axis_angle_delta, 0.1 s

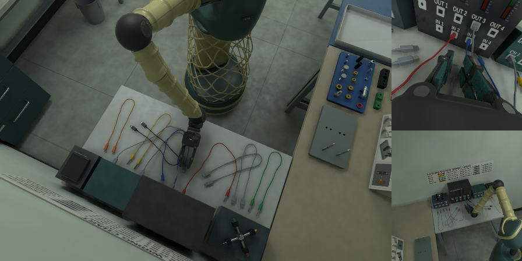R 765 -528 44, 78 -53 -34, -57 -83 0, 24. Base. Camera 983 -580 1175, -30 13 -95, 34 94 2

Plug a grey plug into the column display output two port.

position: -0.1 -0.2 -0.1
base: 0.0 0.0 0.0
